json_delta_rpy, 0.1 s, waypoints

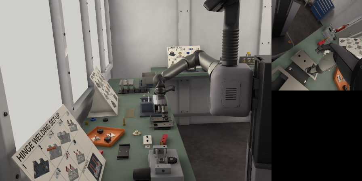R 366 -145 921, 0 0 -100, -29 96 0, 64, tips 13 1 104, 20 77 105, 6 77 105, -9 34 55. Base. Camera 131 1129 1403, 28 -93 -25, -96 -28 -5

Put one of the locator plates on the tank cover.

{"arm": {"position": {"x": 0.4, "y": -0.7, "z": -9.6}, "rotation": {"roll": -0.2, "pitch": -0.1, "yaw": 0.3}, "grip": 0.82, "thumb": {"thumb_x": 0.0, "thumb_y": -1.0, "thumb_z": 0.0}, "index": {"index_x": -0.1, "index_y": 0.1, "index_z": -0.1}, "middle": {"middle_x": 0.0, "middle_y": 2.0, "middle_z": 0.0}, "ring": {"ring_x": 0.0, "ring_y": 0.0, "ring_z": 0.1}}, "base": {"forward": 0.5, "left": 0.8, "turn_left": 0.0}}
